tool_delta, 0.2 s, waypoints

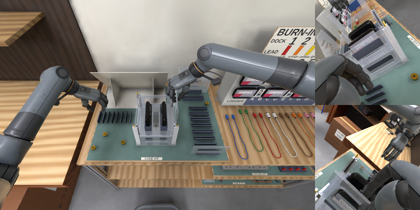R 84 480 418, -3 100 -1, -99 -4 -12, 1, tips 17 38 123, 24 56 124, 6 54 124, -13 51 121. L -292 565 425, 0 100 -1, -98 0 -18, 33, tips 17 -22 124, 26 -71 124, 6 -71 124, -15 -71 121. Base. Head -1 52. Camera 775, 0 78 62, 100 0 0

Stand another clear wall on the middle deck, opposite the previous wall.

R500499505500500497499t503518493i499490496m500495497r500497499 L500500500t500500500i500501500m500500500r500500500 B500500500
